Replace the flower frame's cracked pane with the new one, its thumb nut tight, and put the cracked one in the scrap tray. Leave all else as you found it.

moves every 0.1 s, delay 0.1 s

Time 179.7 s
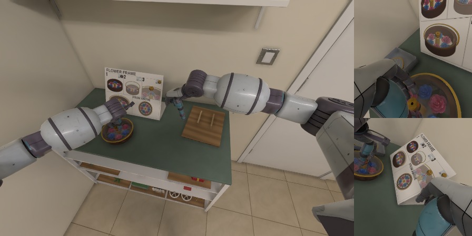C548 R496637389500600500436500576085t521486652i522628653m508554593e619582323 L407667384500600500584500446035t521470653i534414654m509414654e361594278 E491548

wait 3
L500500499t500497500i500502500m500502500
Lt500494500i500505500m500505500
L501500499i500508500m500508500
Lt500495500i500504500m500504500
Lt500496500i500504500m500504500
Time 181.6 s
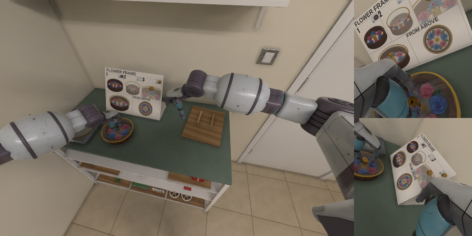C548 R497637389500600500435500576085t521486652i522628653m508554593e619582323 L408667384499600499499499400016t523460653i534424654m508423654e347581265 E491548

L499500500501528499500t499484495i498506498m500508497
L499500501500526499500t499486496m500506498
L499500501499525499500t499488496i499505498
L499500501499525499500t498489497
L499500501500526500500t498490497
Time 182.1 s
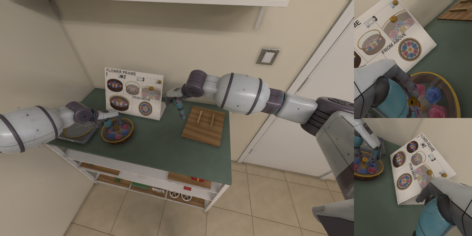C548 R496637389500600500436500576085t521486652i522628653m508554593e619582323 L407667384499600500449500414017t523460653i534424654m508423654e345572267 E491548

L499500501500526500500t498488497e508505511
L499500501499526500500
L500500501499529500500t498487496
L500501501499535500500e517512523
L501501501499539500500t498488496
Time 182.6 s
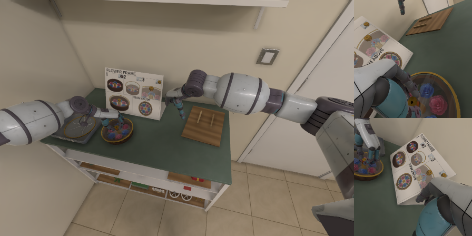C548 R496637389500600500436500576085t521486652i522628653m508554593e619582323 L407667384500600501414500448017t522461653i534424654m508423654e349576273 E491548

L501501501498545500500
L501501501498551501500e539505547
L501501501498555501500t499486495i499506498m501507497
L502500500498556501500t499484495m501508497
L502500500498556502500t499483495i498507498e548495547
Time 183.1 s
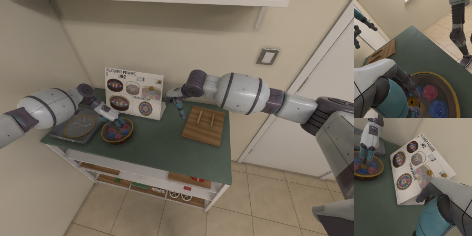C548 R496637389500600500436500576085t521486652i522628653m508554593e619582323 L407667384501600502405500530017t522461653i534424654m508423654e365579292 E491548

L502500500498556503500t499481494m500509496
L502500500498556503500
L502500500498556502500e530490526
L501499500498540502500t499482494m499508497
L501499499499518502500
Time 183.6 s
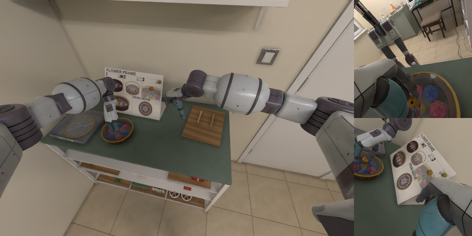C548 R496637389500600500436500576085t521486652i522628653m508554593e619582323 L407667384502600501474499597017t522461653i534425654m509424654e384576310 E491548

hold
hold
hold
hold
hold
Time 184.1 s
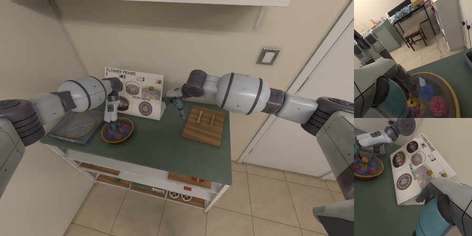C548 R497637389500600500435500576085t521486652i522628653m508554593e619582323 L408667384500600500490500599016t522461653i533425654m508424654e386574311 E491548

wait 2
Lt499483495
Lt499492498i500503499m500504499
Lt500501500i500499500m500501500
Lm500499500
hold
Lt500500499i500499500m500498500
Lt500501500i500498500m500498500
Lt500505500i500493500m500494500
Lt500507500i500492500m500493500
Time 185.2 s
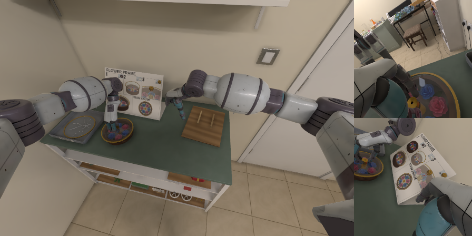C548 R497637389500600500436500576085t521486652i522628653m508554593e619582323 L408667384500600500490500599023t522464653i534422654m508421654e386574311 E491548

Lt500505500m501495500
hold
Lm501499500
hold
L500500500500486500500
L500500500500465500500
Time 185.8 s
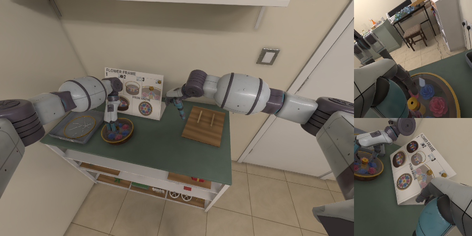C548 R497637389500600500436500576085t521486652i522628653m508554593e619582323 L408667384500600500490500599035t522470653i534415654m509414654e386574311 E491548

L498501499500450500500e478508481
L498501499501444499500
L498500499501444499500e459506464
L498501498501444499500
L499500499502444499500m500500501e453502452
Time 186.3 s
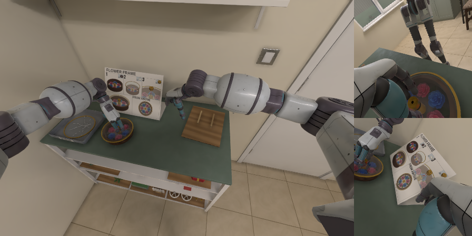C548 R497637389500600500435500576085t521486652i522628653m508554593e619582323 L408667384499600499420499560035t522470653i534415654m509414654e374578301 E491548

L499500499502444498500
L499500500502447498500i500499501e459496452
L499501499502452498500
L500500499503457498500e472483467
L500500500503464498500
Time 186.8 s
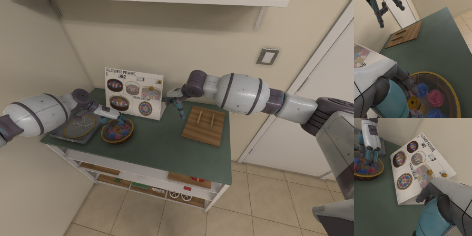C548 R497637389500600500435500576085t521486652i522628653m508554593e619582323 L408667384498600498405498468035t522470653i534415655m509415655e353577278 E491548

L500500500502471499500
L500502499501475499500
L500500500501475500500e491484493
L500500499501475500500
L502500499501476499500e495503490
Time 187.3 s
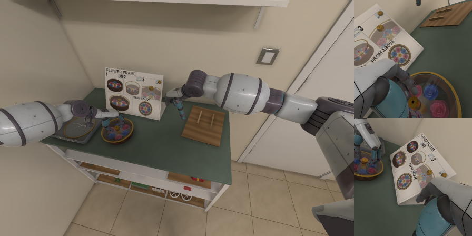C548 R496637389500600500435500576085t521486652i522628653m508554593e619582323 L407667384500600499436499423035t522470653i534414655m509414655e346569271 E491548

L501500499501476500500e497519485
L501501499500476500500e500527484
L501500500501475500500e503531486
L501500500501470501500
L500502500500466501500
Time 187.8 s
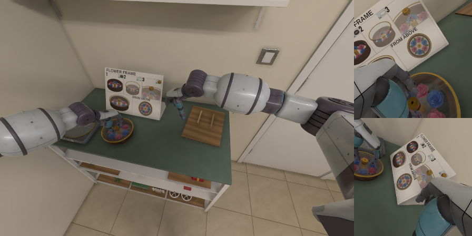C548 R496637389500600500435500576085t521486652i522628653m508554593e619582323 L408667384501600499476500403035t522470653i534414655m509414655e345577264 E491548

L500500502501462501500
L500500502500455502500
L501501501500448502500
L501501501500445502500e532529530
L500501500500449502500
